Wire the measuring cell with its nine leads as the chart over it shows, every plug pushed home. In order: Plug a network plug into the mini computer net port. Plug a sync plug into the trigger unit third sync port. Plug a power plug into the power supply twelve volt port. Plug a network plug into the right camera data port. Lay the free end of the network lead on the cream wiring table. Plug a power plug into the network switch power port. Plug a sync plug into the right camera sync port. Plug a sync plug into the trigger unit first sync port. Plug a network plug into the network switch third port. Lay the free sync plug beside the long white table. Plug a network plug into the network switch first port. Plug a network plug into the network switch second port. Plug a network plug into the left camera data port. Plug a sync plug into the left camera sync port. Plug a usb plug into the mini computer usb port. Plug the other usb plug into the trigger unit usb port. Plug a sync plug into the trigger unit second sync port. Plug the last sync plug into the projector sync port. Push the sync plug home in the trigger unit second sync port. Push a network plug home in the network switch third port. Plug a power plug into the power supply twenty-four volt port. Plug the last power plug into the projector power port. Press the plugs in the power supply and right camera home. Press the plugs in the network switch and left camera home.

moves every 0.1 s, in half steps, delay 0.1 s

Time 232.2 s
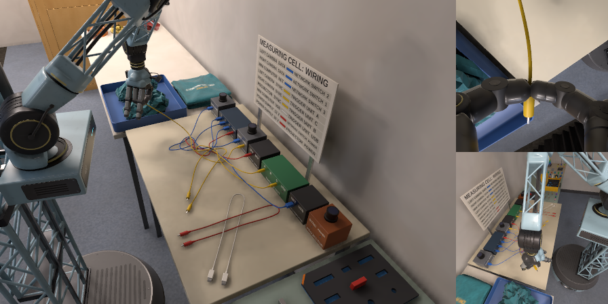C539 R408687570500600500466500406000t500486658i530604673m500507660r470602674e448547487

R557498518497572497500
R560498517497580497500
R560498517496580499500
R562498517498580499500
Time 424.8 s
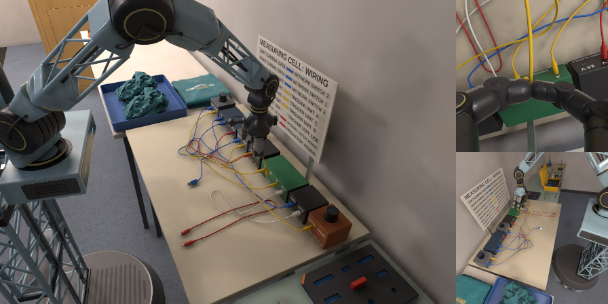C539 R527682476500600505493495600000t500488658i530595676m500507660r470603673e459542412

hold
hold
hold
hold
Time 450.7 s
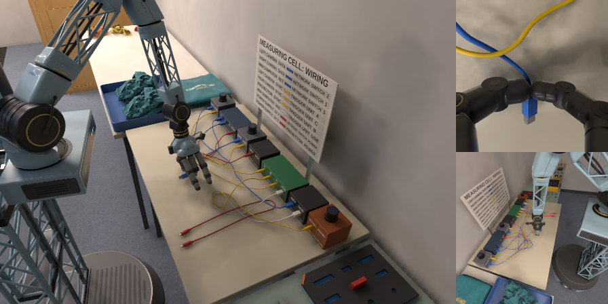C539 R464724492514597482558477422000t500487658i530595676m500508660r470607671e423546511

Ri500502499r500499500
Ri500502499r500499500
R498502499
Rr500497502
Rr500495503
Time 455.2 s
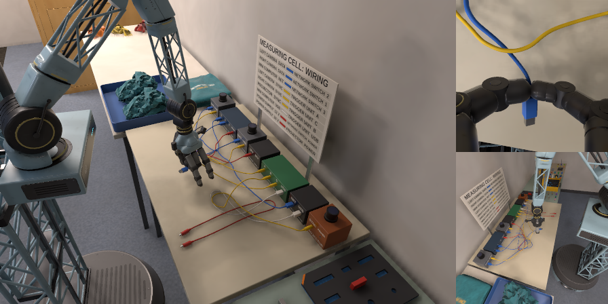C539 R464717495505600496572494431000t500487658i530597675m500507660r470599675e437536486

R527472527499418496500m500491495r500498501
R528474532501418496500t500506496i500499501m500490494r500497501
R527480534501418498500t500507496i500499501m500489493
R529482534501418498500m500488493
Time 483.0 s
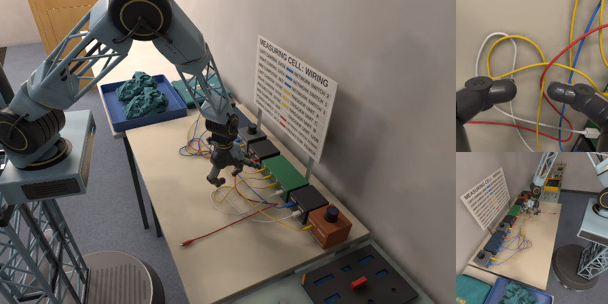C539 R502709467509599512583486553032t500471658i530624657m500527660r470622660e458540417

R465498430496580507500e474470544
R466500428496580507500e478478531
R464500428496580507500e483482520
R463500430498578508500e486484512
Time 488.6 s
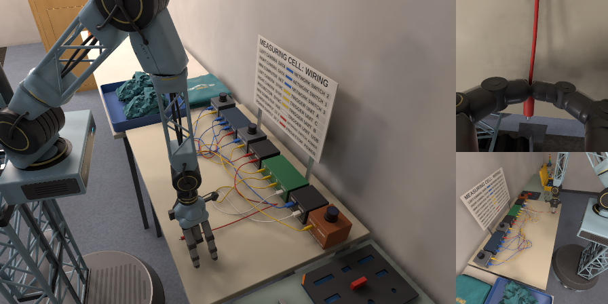C539 R473722413500600500549500413000t500486658i530603673m500508660r470599674e456538414

R508456494498480499500
R522444490497460497500i500497501
R541450484497440495500m500494497e455466465
R556464476498426493500t500504498i500497502m500493496r500499501e465484445
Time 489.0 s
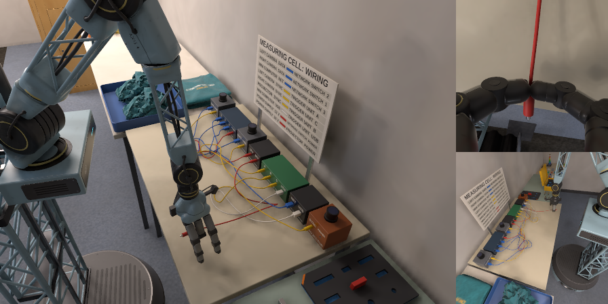C539 R475714412501600499561498421000t500486658i530599674m500508660r470598675e449532413

R569482467498418493500t500505497i500498501m500492495r500498501e480502429
R573492467499418491500t500506497i500498501m500491495e490516419
R568498469499422491500i500498501m500490494r500498501e491524409
R563500472501428490500t500507496m500489493e487530402
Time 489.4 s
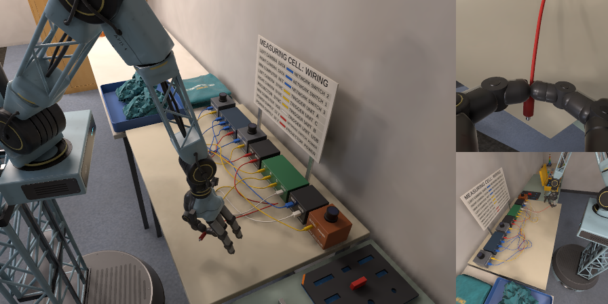C539 R488709407507600499593493465000t500486658i530596676m500508660r470596676e445531400

R560500475503432490500
R560500477504434493500r500499500
R559500481504436493500i500499500
R562500484504434493500
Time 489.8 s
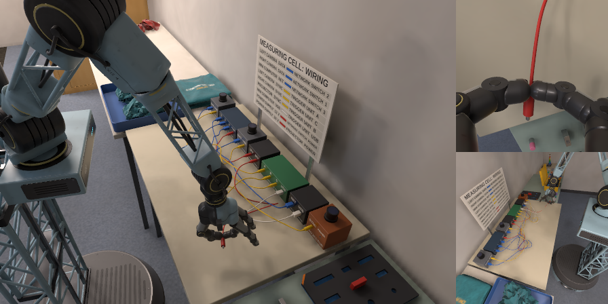C539 R501709401511599505598488514000t500487658i530595676m500508660r470595676e441538379

R565500487507430492500
R570502491508428494500
R569502493508428494500e487604395
R571500499508428494500e498610413
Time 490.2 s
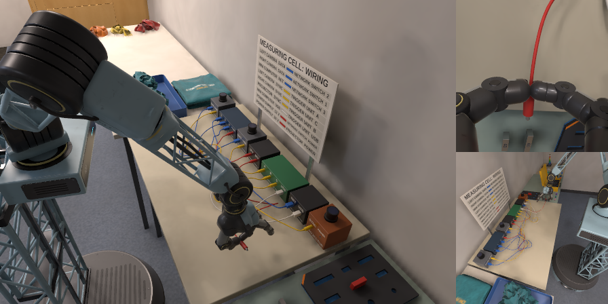C539 R514709399511598514579483559000t500487658i530594676m500508660r470594676e438554356

R571500501508428494500
R572502504509428497500
R575504507509426499500
R577502508509424499500e552608495
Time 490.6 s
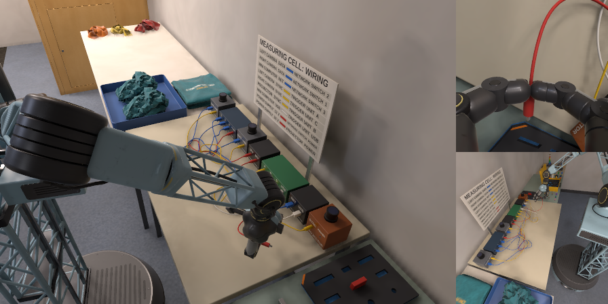C539 R528709399503597524540477589000t500487658i530594676m500508660r470595676e440576342

R579502508508422500500e560602515
R579504510508422500500e576594539
R580508513506428502500e584582560
R581516515504438501500e586578573
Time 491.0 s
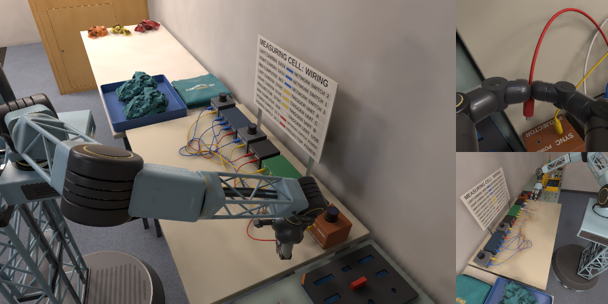C539 R544709400488595528488470595000t500487658i530594676m500508660r470595676e452597344

R575526515501456503500
R568536517501472503500
R553538519
R541538517499496497500
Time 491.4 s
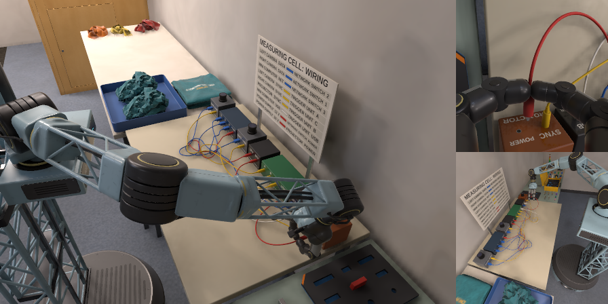C539 R559714403477594526458466584000t500487658i530594676m500508660r470595676e468613359

R526528510497500497500
R517520507
R509510505m500490494
Rt500504498m500493496r500499501
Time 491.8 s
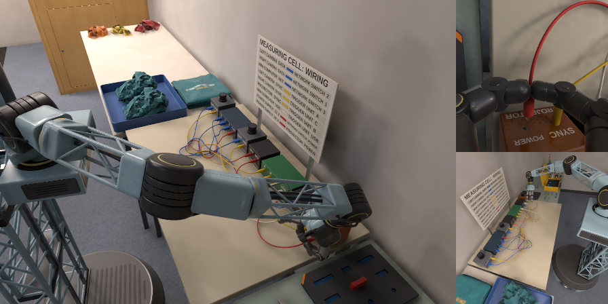C539 R565720405477594525456467583000t500487658i530594676m500508660r470595676e473619367

Rt500503498m500495497r500501500
Ri500502500
R500500500i500502499r500502499
R506498500i500502499r500502499
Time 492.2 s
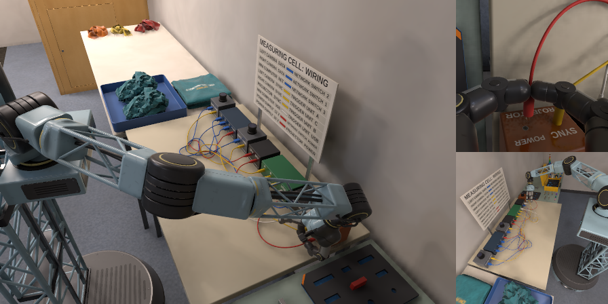C539 R565720406477594525456467584000t500487658i530595676m500508660r470595676e473619367

R513494500499498497500
R514496502
hold
R506504502
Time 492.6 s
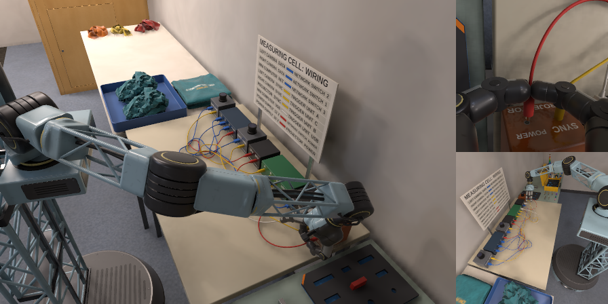C539 R567720406478594524455468583000t500486658i530597675m500508660r470597675e474619369

R505504504
R505504506
R505500506500498500500
R505496504
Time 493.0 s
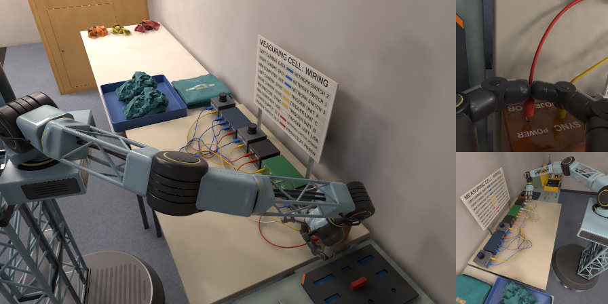C539 R568721406478594524455468584000t500486658i530597675m500508660r470597675e475620370

R507494504500498500500
Rt500504498i500501500m500494497
Ri500500501m500493496
R501498503t500505497i500499501m500492495r500499500
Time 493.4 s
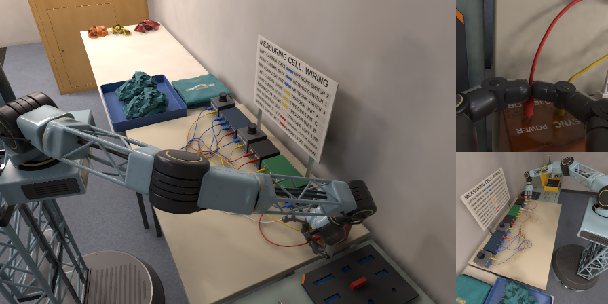C539 R569720407477594524454468583000t500486658i530597675m500508660r470597675e476620371

Rt500506497i500498501m500491495r500499501
Rt500507496m500489493
R503496503i500499500m500488493r500499501
R506496506500498500500i500499500
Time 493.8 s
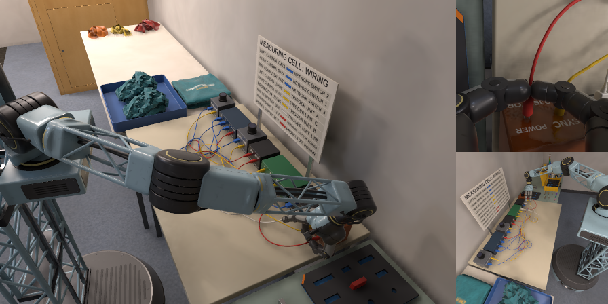C539 R569720407477594524454468583000t500486658i530596676m500508660r470596676e476620371

R508496507
R510498507500496500500
R513496506
R514496509
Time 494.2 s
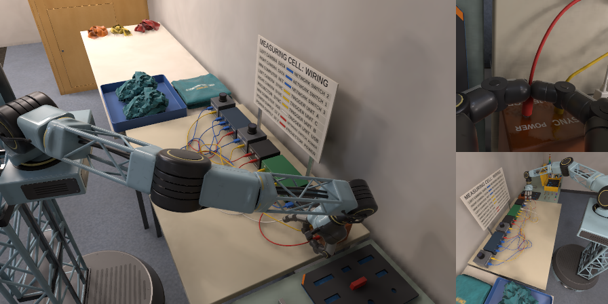C539 R570720407477594524453468582000t500486658i530595676m500507660r470595676e477621373

hold
hold
R507498504
hold
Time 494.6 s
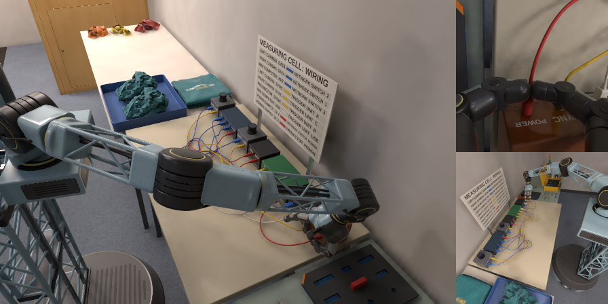C539 R571720408476594523453468582000t500486658i530595676m500507660r470595676e478621374

Rt500508496r500499500
R503498503t500506496i500506497m500492494r500505497
R497498501t500501498i500518490m500500497r500516491
R496498501t500496499i500520489m500507499r500522487
R496498501t500495500i500521486m500509500r500521487
R496496499t500495500i500515489r500515488e494502492
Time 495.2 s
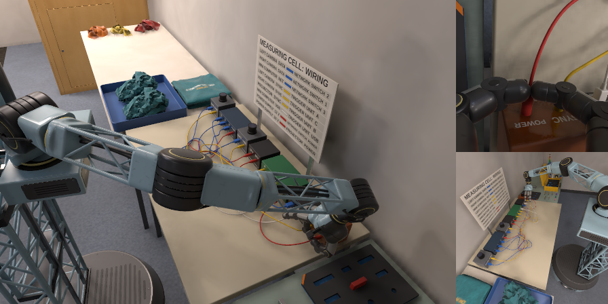C539 R570720408477594523453468582000t500485658i530609669m500509659r470608669e477620374

R497492497i500510491r500510492
R494480494t500499500i500506495
R489462496
R475436505501502498500
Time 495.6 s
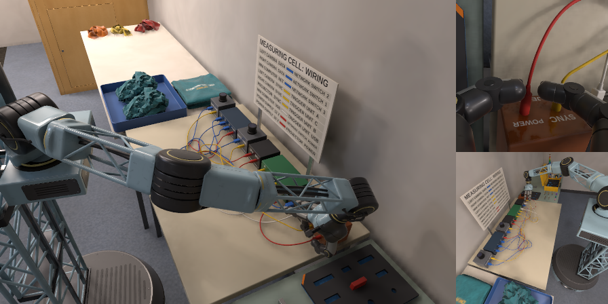C539 R570718407477594523453468582012t500481658i530623658m500516660r470625657e476620372

R460412519499502496500t500499500m500501500e463422451
R445398535498502493500t500496500m500504500e452404445
R436396549498502493500t500492500m500508500e448400452
R434398557499504491500t500489501m500510500e447396462
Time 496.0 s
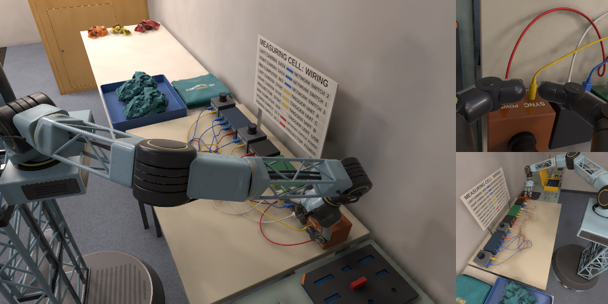C539 R562702411480595523452471583014t500480658i530625657m500517660r470625657e469605363

R433396559499504491500t500488502m500512500e448398473
R433398559499504491500t500488500m500512500e447402481
R433400559498504493500t500488505m500512505e449406490
R433402559498504493500t500487510m500511510e447406496
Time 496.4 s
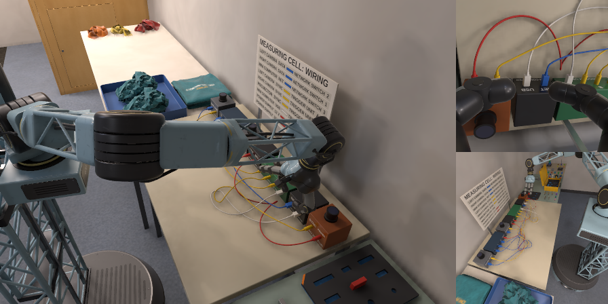C539 R549681422488597521453476585038t500469659i530625657m500530660r470625657e458583357

R431400558499504491500t500487515m500512515e446408500
R431400558499504491500t500487513m500507511e444410505
R433400561499502491500t500488509m500511509e443410514
R433400561496502492500t500489504m500511504e443412520
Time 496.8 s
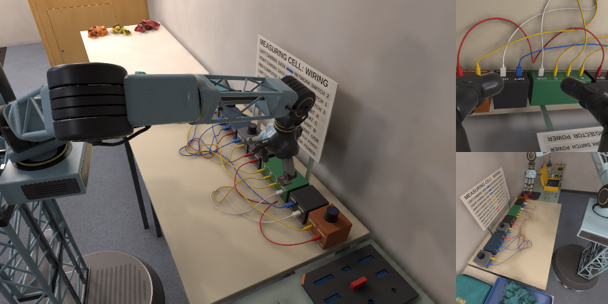C539 R536662434496598519454482587068t500453672i530625657m500545674r470625657e447563357

R433400561496504492500t500489501m500513502e443416522
R433398559499504491500t500489499m500512500
R435398559499502491500t500489499m500512500
R433398559497502491500t500489500m500512500
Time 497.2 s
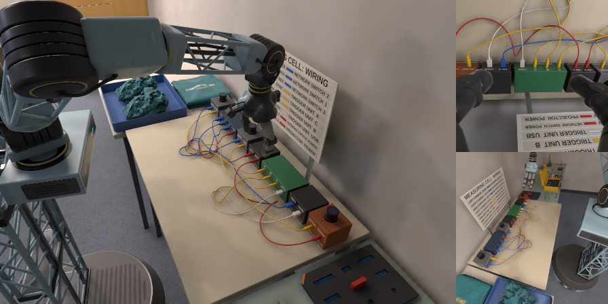C539 R522642445503599516455487589095t500439676i530625657m500558678r470625657e434545362

R433400559496502492500t500488500m500512500e434428536
R433400559496502492500t500488500m500512500e435436534
R433400559498502493500t500488500m500512500e434440536
R433400559497502491500t500487500m500511500e432442537
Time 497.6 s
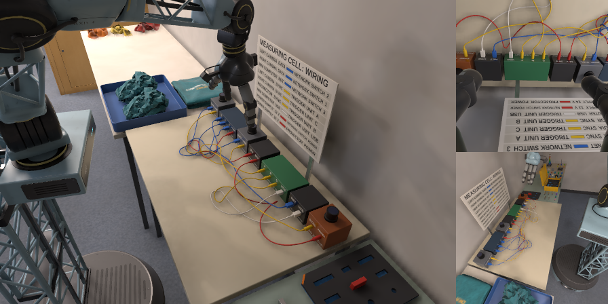C539 R508621457511599513456493590122t500427676i530625657m500572678r470625657e420529369

R432400562497502491500t500488500m500511500
R435400561498502493500t500488500m500510500
R435402559497502495500m500507500
R438402558
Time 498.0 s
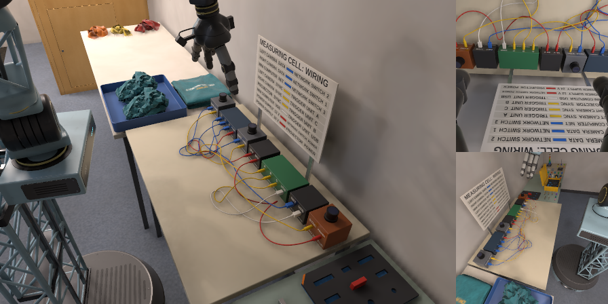C539 R495601469518598510457498590152t500412676i530625657m500587678r470625657e406518377

R438404556
R447416548500500500500
R456430541
R468450530
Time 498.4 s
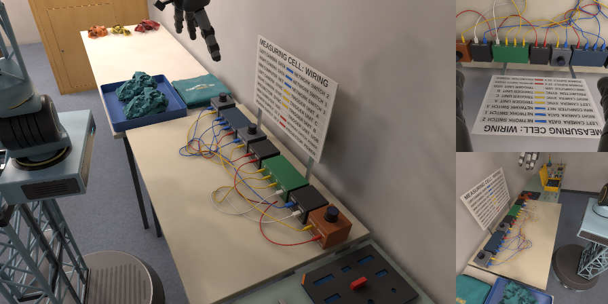C539 R482582480520598509458500591152t500408676i530625657m500591678r470625657e398513383

R479466521
R491482510
hold
hold
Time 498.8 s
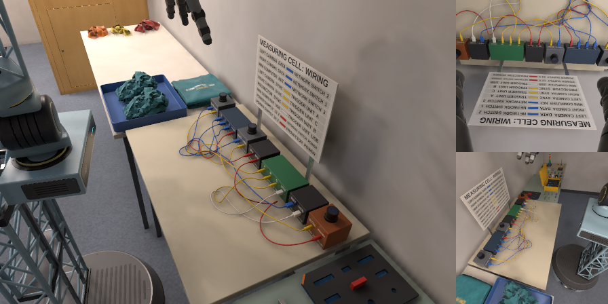C539 R477575485520598509458500591152t500407676i530625657m500591678r470625657e396511385

hold
R506516502t500503500m500497500
R512538508t500506500m500494500
R522570517499498502500t500509500m500491500
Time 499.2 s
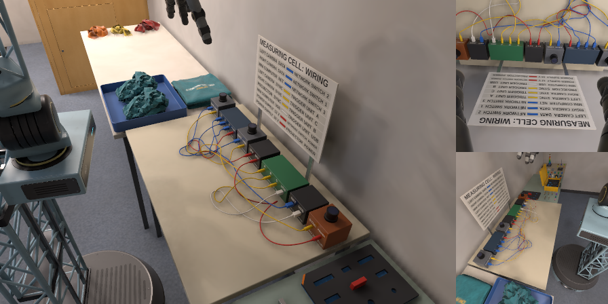C539 R478575485520598509458500591152t500408676i530625657m500590678r470625657e397511385

R528592524501498504500t500510499m500490499e529496534
R530600524500498506500t500510499m500489499
R529596522501498504500t500509499m500489499e532494544
R529592522499498504500t500507500m500490500e535498542
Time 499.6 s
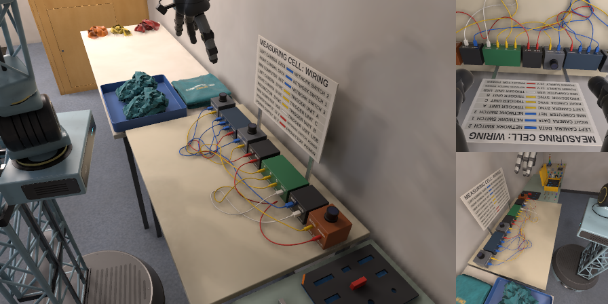C539 R483592489516598508457499590134t500420676i530625657m500577678r470625657e402511391

R528590519499498504500t500506500m500490500e547506536
R529590522501498504500t500506500m500489500
R531592520501498504500t500507500m500488500
R529596520501496504500t500508499m500488500
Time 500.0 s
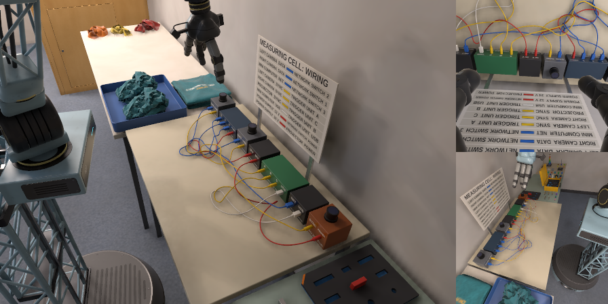C539 R489611493512599507456499590114t500427676i530625657m500565678r470625657e412512399

R531602522501496504500t500508500m500488501
R533612523500498506500t500509500m500488499e595550517
R534618525498498506500t500509500m500488494e603560520
R537622528498496506500t500509500m500488489
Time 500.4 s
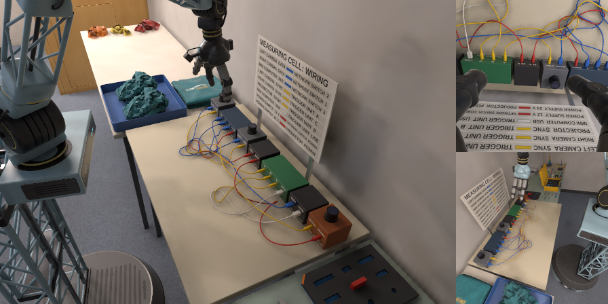C539 R495632497508599507454497589092t500436676i530625657m500551678r470625657e430520403

R537622528500496506500t500509500m500489485
R537622528500496506500t500509500m500490488
R537622528498498506500t500509498m500490492
R537622530498498506500t500510494m500491497e587584538
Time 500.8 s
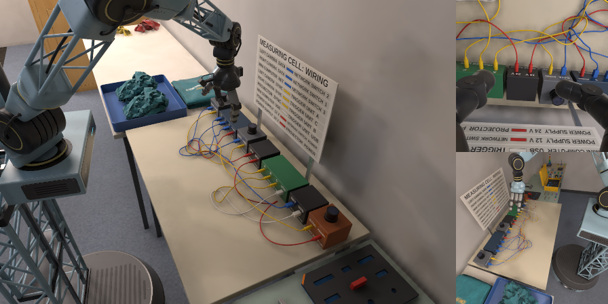C539 R502657503502600506452496588066t500445676i530625657m500535663r470625657e451534409

R537622530499498504500t500511489m500498499e583590535
R537624528501496504500t500512485m500497500
R537622530501496504500t500511487
R537618530499498502500t500510492e554576555
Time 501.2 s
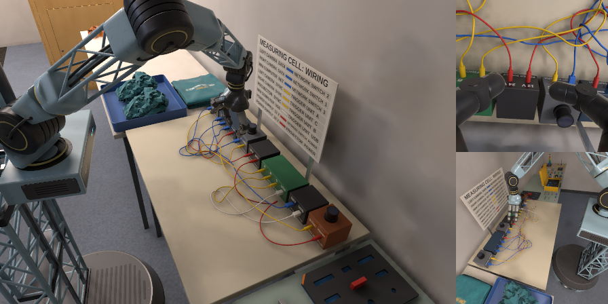C539 R509681509497600504451495587046t500459667i530625657m500529660r470625657e468552417

R534610525t500508496
R529594522501500498500t500499503m500498499
R520576515t500496504i500497503m500495498r500498502
R513554511t500503500i500499500m500499500r500499500
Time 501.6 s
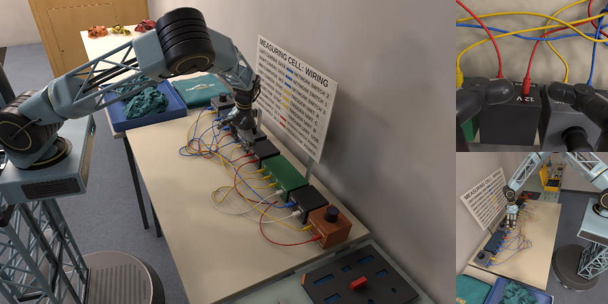C539 R516704514495600503450495587035t500469658i530625657m500527660r470625657e478568427

R505534504t500505498m500501501
R502514501i500501499r500502498
Ri500505496m500502500
Ri500505496
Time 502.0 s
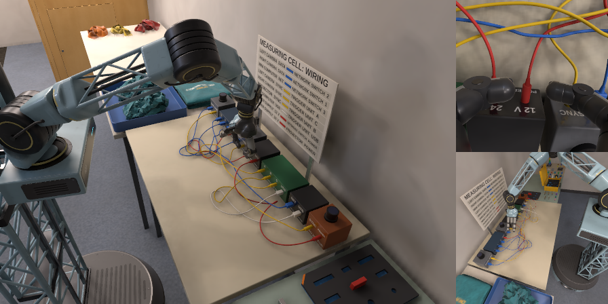C539 R518712516495600504450494586032t500470658i530620661m500526660r470620661e481573430

hold
R500502500t500502500m500497500r500502498
R502504501t500505500m500495500r500502498
R504510501
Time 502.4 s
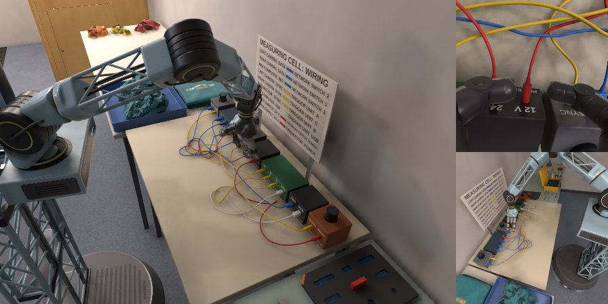C539 R518712516496600504450495587032t500471658i530624658m500526660r470623659e481573430

R506516502t500504500m500495500
R506522500t500503500m500495500
R506524502t500503500e508520502
R504526501t500503499e508522500
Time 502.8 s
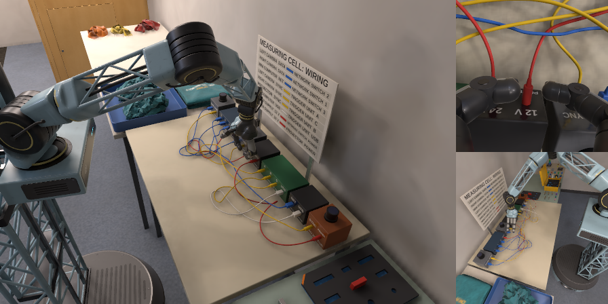C539 R519715516496600504450495587021t500476658i530623658m500520660r470622660e482575431

R504522501t500499499
R502516501t500501498i500500499m500496498r500502498
R500510500t500501500i500501499m500499500r500503497
R500508500t500501500m500498499
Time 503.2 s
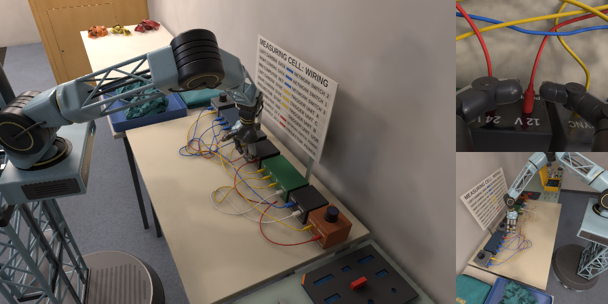C539 R520719516496600504450495587017t500477657i530623659m500518660r470622660e483579431

Rt500503499i500501499m500495498r500501499
Rt500501501i500501499m500502501r500503497
Ri500503497m500501501
Rt500503501m500499502
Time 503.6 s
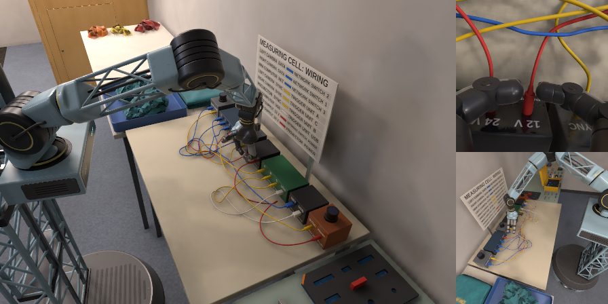C539 R520720516496600504450495587012t500479657i530620661m500514658r470622660e483579432

Rt500505501
Rt500506500
Rt500501499m500499499
Rt500502499i500503498m500495498r500501499
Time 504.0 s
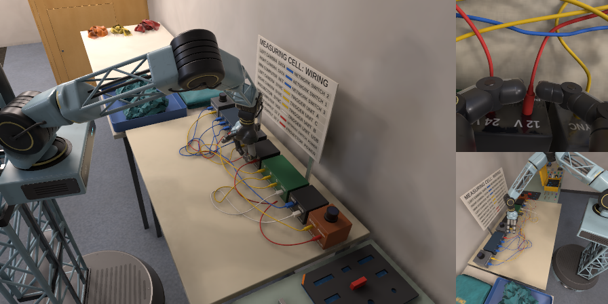C539 R520720516496600504450495587008t500483658i530620661m500514660r470622660e483579432

Rt500504498i500499501m500491496r500497502
R502502501t500506497i500494505m500489494r500493505
R504502501t500501501i500496503m500503502r500497502
R508502500i500505496r500506495
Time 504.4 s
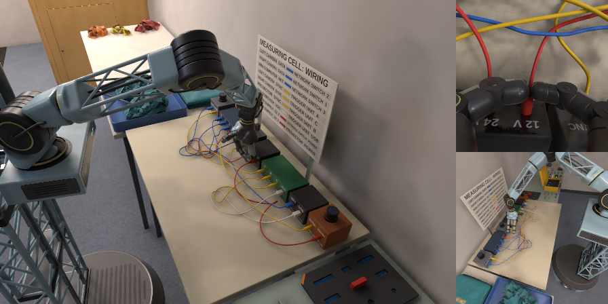C539 R520720516496600504450494586001t500485657i530620661m500508658r470620661e483579431

R510502501i500505496
R510502501t500500501i500510491r500507493
R509502505i500505496
R511500506i500503497r500502498
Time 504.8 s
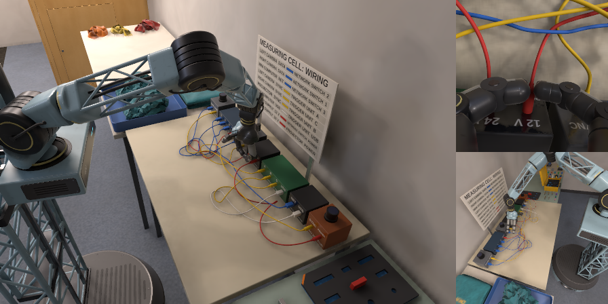C539 R520720516495600504450494586003t500486657i530622660m500512660r470624658e484580432

Rt500499501r500504496
hold
Rr500503497
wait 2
R509498505
hold
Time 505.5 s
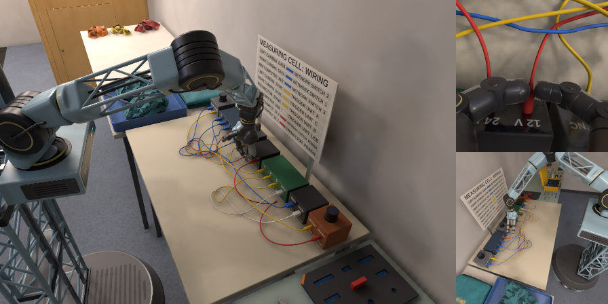C539 R520720516495600504451495587004t500486658i530624657m500513660r470623659e484580432

Rt500499501
R505498504t500495501m500504500
R500498500t500494501
R498498499t500494500
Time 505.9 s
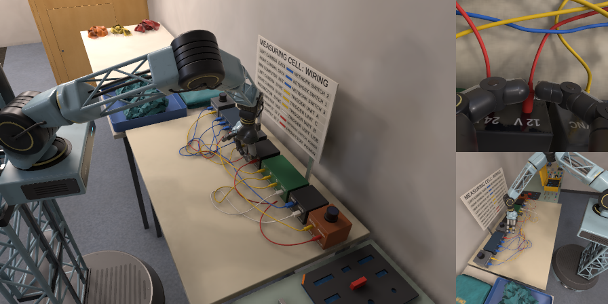C539 R520720517496600504450495587007t500484658i530624657m500514660r470623659e484580432

R497500497t500495500
R497498497
R499492497
R498484499t500498500m500502500
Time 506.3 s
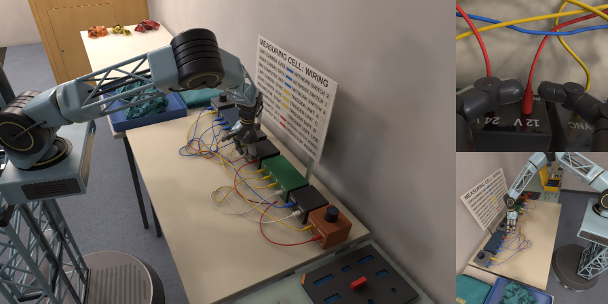C539 R520719516496600504450495587014t500479658i530624657m500516660r470623659e483579432

R497474501t500501500m500501500
R498466499t500498500m500504500
R500462500t500495500m500507500
R500472500t500493500m500509500e495488490
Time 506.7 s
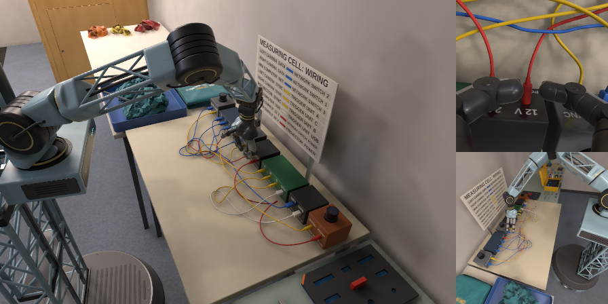C539 R520714516496600504450495587017t500478658i530624657m500519660r470623659e482575431

R500488500500500500500
R500498500
hold
hold
